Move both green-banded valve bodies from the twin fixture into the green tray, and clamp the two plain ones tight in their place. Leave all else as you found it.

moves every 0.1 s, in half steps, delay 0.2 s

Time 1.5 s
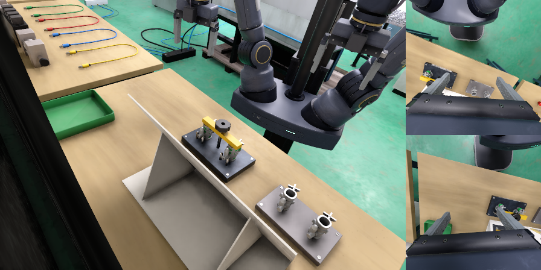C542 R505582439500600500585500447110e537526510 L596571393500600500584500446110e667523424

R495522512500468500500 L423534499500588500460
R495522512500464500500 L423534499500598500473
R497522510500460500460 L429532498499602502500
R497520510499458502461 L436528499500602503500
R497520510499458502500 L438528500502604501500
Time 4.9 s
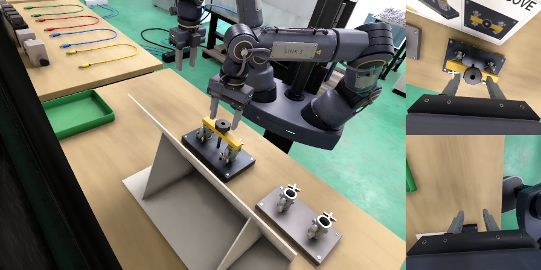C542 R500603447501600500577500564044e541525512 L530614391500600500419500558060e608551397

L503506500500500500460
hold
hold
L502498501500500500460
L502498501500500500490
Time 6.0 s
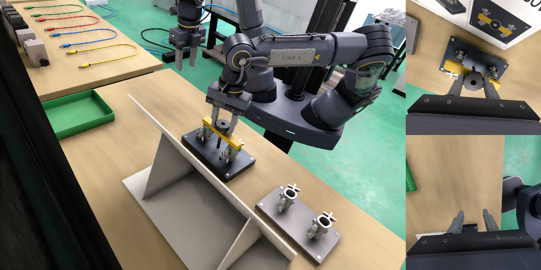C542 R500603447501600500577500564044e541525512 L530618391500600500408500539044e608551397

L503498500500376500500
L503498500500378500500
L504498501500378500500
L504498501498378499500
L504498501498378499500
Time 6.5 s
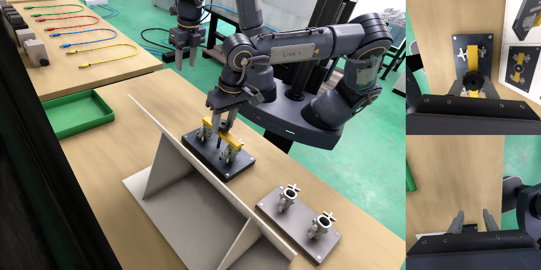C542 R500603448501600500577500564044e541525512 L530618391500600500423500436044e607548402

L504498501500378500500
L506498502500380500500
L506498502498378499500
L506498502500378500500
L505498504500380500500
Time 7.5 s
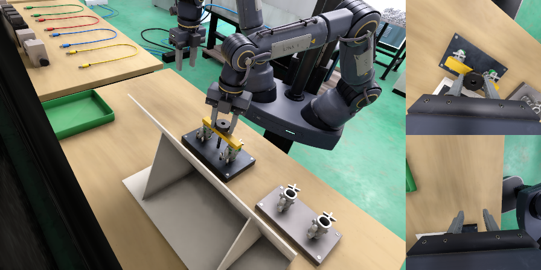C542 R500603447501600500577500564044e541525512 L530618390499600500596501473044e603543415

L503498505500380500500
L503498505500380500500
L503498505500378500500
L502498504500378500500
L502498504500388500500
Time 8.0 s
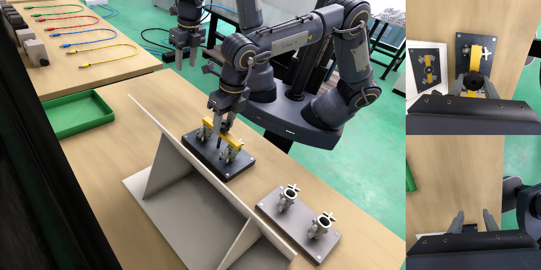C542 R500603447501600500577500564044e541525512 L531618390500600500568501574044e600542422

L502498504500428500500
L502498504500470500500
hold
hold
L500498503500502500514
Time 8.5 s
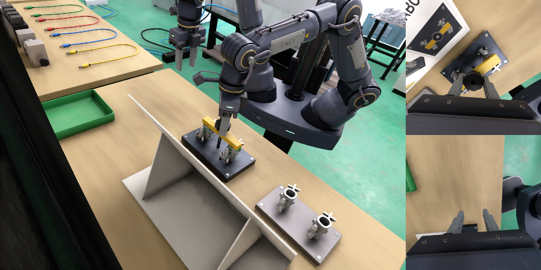C542 R500603447501600500577500564044e541525512 L531618390500600500508500600043e598543428

L500498503500502500509
hold
hold
L504500501500510500500
L504500501500548500500
L503498500502592501500
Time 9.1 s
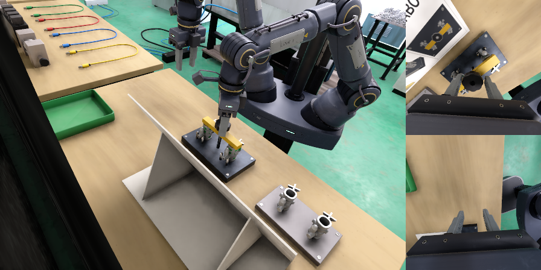C542 R500603448501600500577500564044e541525512 L530618391500600500509500600052e598543428

L503498500500616500500
L503498500500622500500
L502498501500620500500
L503498500500620500500
L504498501500622500500
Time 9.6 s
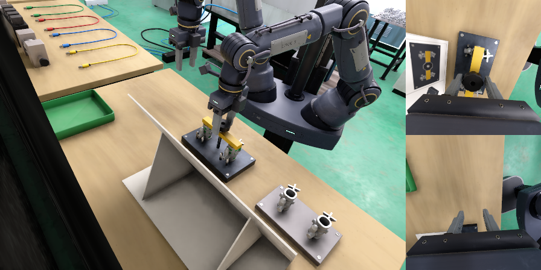C542 R500603447501600500577500564044e541525512 L530618391500600500576500565052e600542423

L504498501500620500500
L503498500500620500500
L502500501501620498500
L502500501500624500500
L503500500500622500500
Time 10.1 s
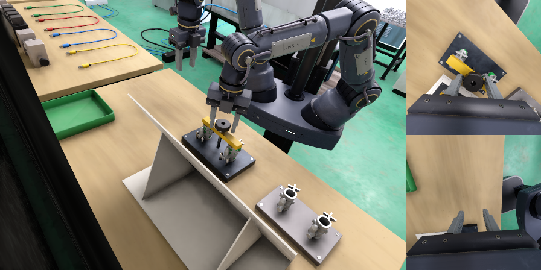C542 R500603447501600500577500564044e541525512 L530618391500600500593500464052e603543415

L503498500500622500500
L502498501500620500500
L503498503500620500500
L504498501500620500500
L503498500500620500500
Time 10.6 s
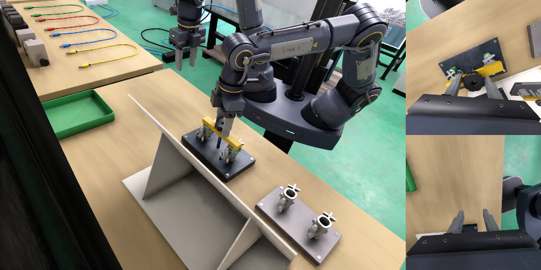C542 R500603447501600500577500564044e541525512 L530618391500600500510500400052e605545409

L503500500500622500500
L503498500500620500500
L502498501500620500500
L503498500500620500500
L503500503500620500500
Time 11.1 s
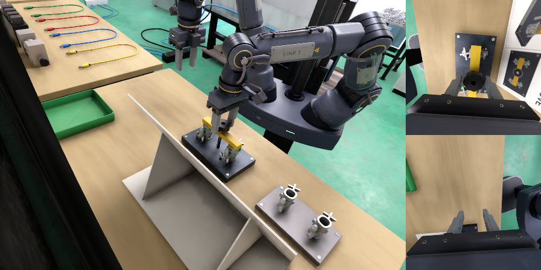C542 R500603447501600500577500564044e541525512 L530618391500600500416500446052e607548402

L504500501500622500500
L502498501500614500500
L503498500502572501500
L503498500502526501500
L503498500500504500500
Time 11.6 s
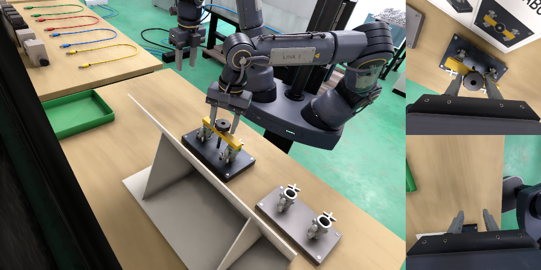C542 R500603447501600500577500564044e541525512 L530618391500600500412500548052e608551397

L502498501
L503498503500500500460
L503498503500500500460
L503498500500500500460
hold
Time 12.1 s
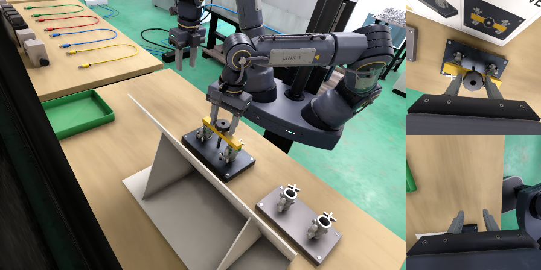C542 R500603447501600500577500564044e541525512 L530618391500600500419500558052e608552396

L503500500500500500460
L502500501499500502490
L502500501500492500490
L502500501500452500490
L502500501500406500500
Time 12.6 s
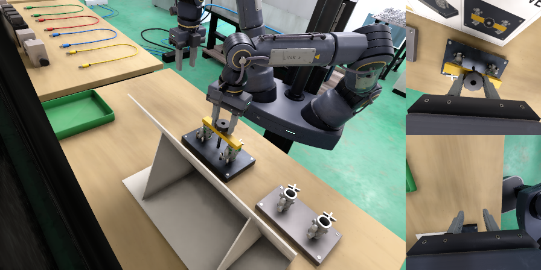C542 R500603447501600500577500564044e541525512 L530618390500600500418500558044e608551396

L502500501500382500500
L502500501499380502500
L504500501500380500500
L504500501500378500500
L504500501500378500500
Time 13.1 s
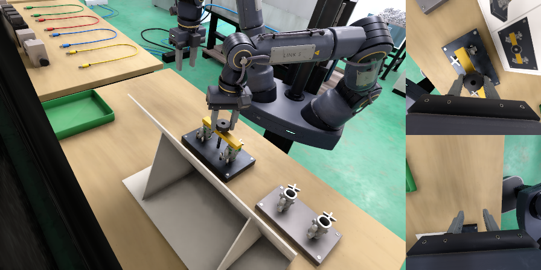C542 R500603447501600500577500564044e541525512 L530618391500600500403500475044e607549400

L504500501500380500500
L504500501498380499500
L504500501498378499500e493494518
L503500503500380500500
L505500504500378500500
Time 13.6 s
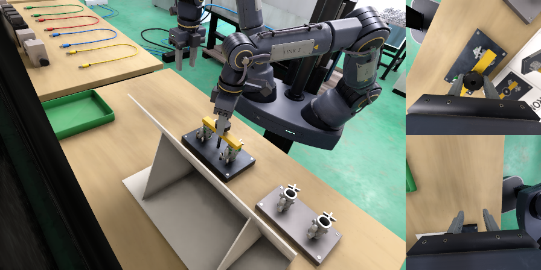C542 R500603447501600500577500564044e541525512 L530618390500600500478500402044e606546406

L505500504500380500500
L505500504500378500500
L505500504501378498500
L505500504501378498500
L505500504500378500500
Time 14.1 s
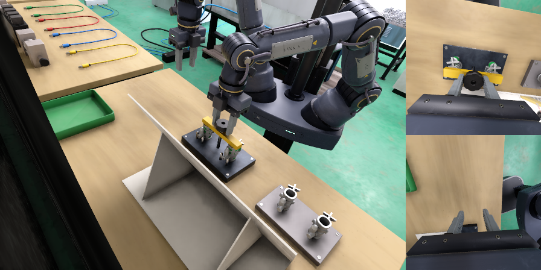C542 R500603447501600500577500564044e541525512 L530618390499600500576501435044e605544412

L503500505500378500500
L503500505501380498500
L503500505501380498500
L503500505500378500500
L502500504500378500500
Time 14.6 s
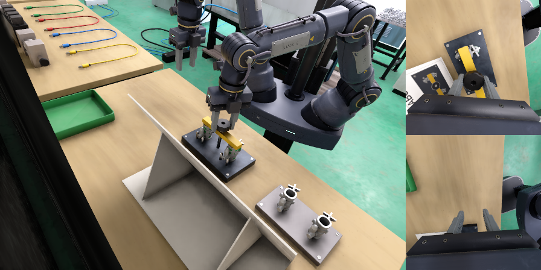C542 R500603447501600500577500564044e541525512 L530618390500600500592501538044e602542419

L502500504501380498500
L502500504500388500514
L502500504500428500509
L502500504500472500500
hold
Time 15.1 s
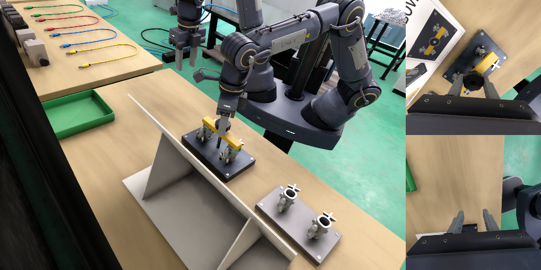C542 R500603447501600500577500564044e541525512 L530617390500600500514500599044e599543426

hold
L503498500
hold
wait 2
L503498500502548501500
L503498500502598501500
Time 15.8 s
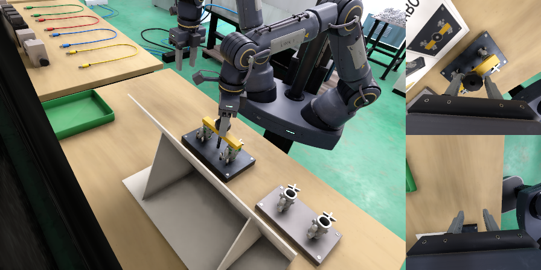C542 R500603447501600500577500564044e541525512 L530618391500600500509500600053e598543427

L503498500500622500500
L502498501500620500500
L502498501500620500500
L503500500500620500500
L504500501500618500500
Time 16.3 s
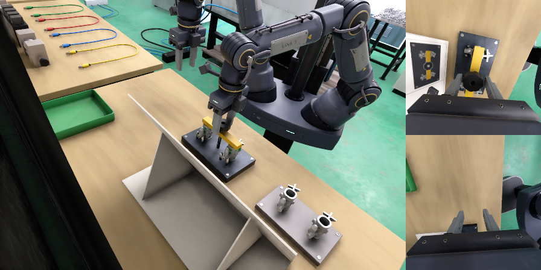C542 R500603447501600500577500564044e541525512 L530618391500600500576500565053e600542422

L504498501500620500500
L502498501500620500500
L503498500500624500500
L503498500500620500500
L504498501500620500500
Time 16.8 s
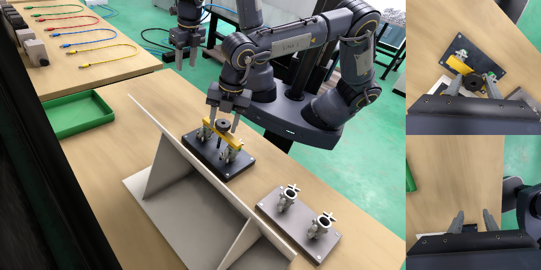C542 R500603447501600500577500564044e541525512 L530618391500600500593500463053e603543415

L502500501500620500500
L502498501500620500500
L503498500500620500500
L504498501500622500500
L503500503500622500500
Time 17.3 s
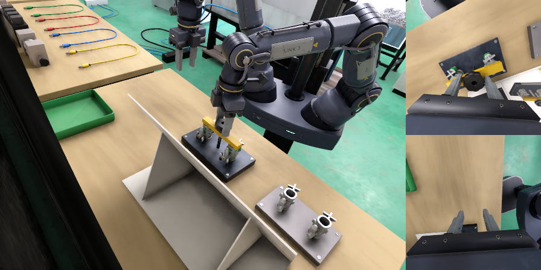C542 R500603447501600500577500564044e541525512 L530618391500600500511500401053e606545408

L502500501500620500500
L503498500500620500500
L503498500500622500500
L503498500500622500500
L502500501500622500500
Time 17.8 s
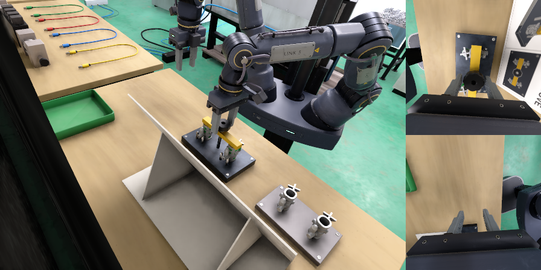C542 R500603447501600500577500564044e541525512 L530618391500600500417500445053e607548402

L503498503500620500500
L504498501500612500500
L503498500500574500500
hold
hold
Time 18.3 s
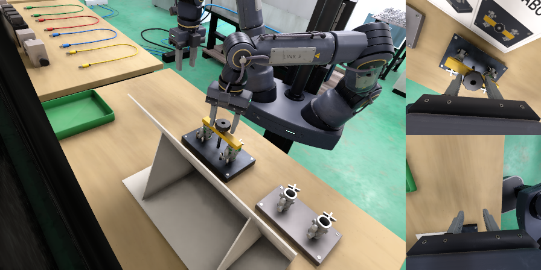C542 R500603447501600500577500564044e541525512 L530617391500600500412500548053e608551397

hold
L503498503500500500460
L503498503500500500460
L502498501500500500460
hold
L503500500
L502500501500500503460
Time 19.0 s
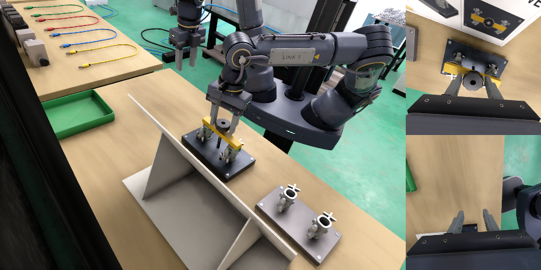C542 R500603447501600500577500564044e541525512 L530617391500600500418500558047e608552396

L502500501502500501490
L502500501502500501490
L502500501502474501490
L502500501500428500500
L502500501499392502500
L502500501499380502500
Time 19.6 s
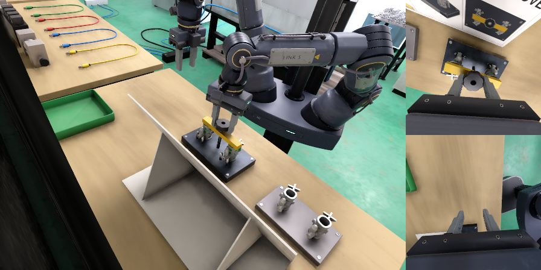C542 R500603447501600500577500564044e541525512 L530617390500600500415500552044e608552397

L503500503500380500500
L503500503499378502500
L503500503499380502500
L503500503500378500500
L504500501500380500500
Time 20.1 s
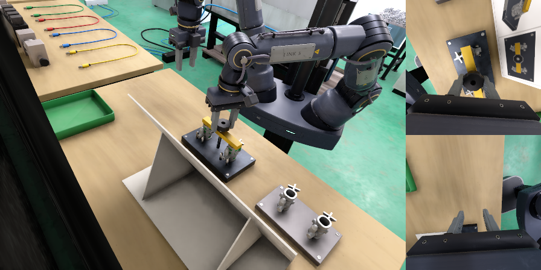C542 R500603447501600500577500564044e541525512 L530617390500600500411500454044e607548402

L504500501500376500500
L503500503498378499500
L503500503498380499500
L505500504500380500500
L505500504500378500500
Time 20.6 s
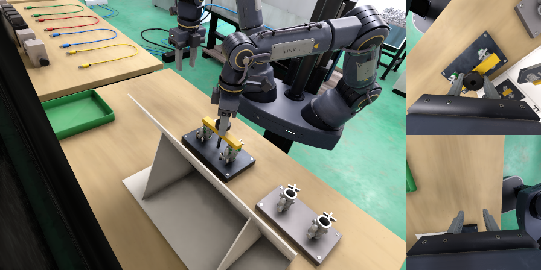C542 R500603447501600500577500564044e541525512 L530617390500600500500500400044e606545408

L505500504500380500500
L505500504500376500500
L505500504501378498500
L505500504501378498500
L503500505500382500500
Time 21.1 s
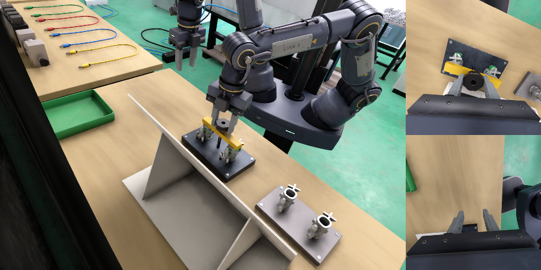C542 R500603447501600500577500564044e541525512 L530617390499600500588501453043e604543415

L503500505500378500500
L503500505501378498500
L502500504501376498500
L502500504500378500500
L502500504500380500500
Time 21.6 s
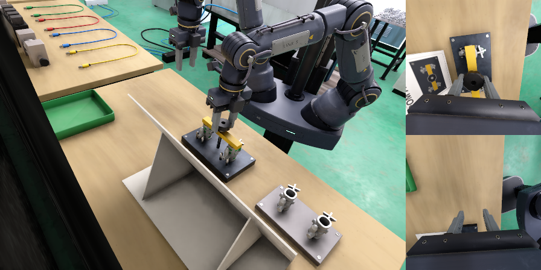C542 R500603447501600500577500564044e541525512 L530617390500600500582501557043e601542422

L502500504500406500515
L502500504500452500509
hold
hold
hold
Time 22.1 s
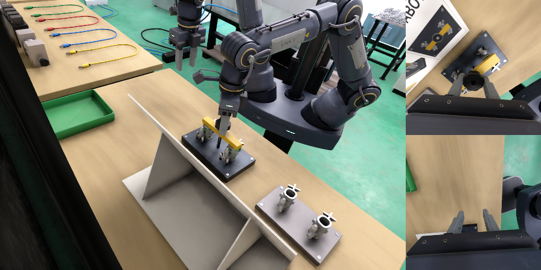C542 R500603447501600500577500564044e541525512 L530617390500600500510500600043e598543428

hold
hold
hold
L503498500500548500500
L503498500500596500500
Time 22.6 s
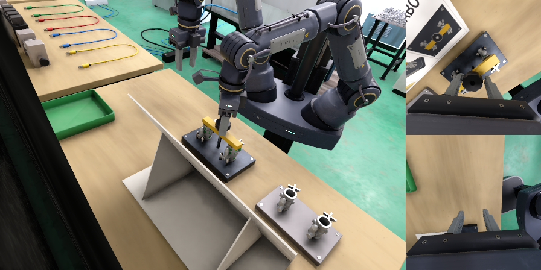C542 R500603447501600500577500564044e541525512 L530617391500600500509500600052e598543428

L503498500502618501500
L503498500502618501500
L503498500500620500500
L503498500500620500500
L503498503500622500500
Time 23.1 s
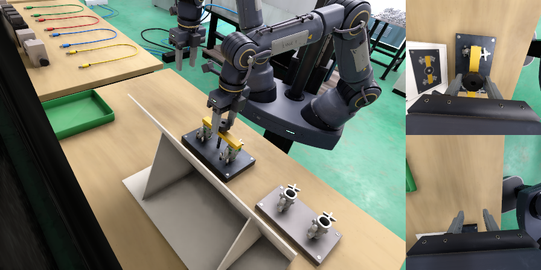C542 R500603447501600500577500564044e541525512 L530617390500600500582500557052e600542422

L503498503500622500500
L503498500500622500500
L503498500500620500500
L503498500500622500500
L503500503500620500500
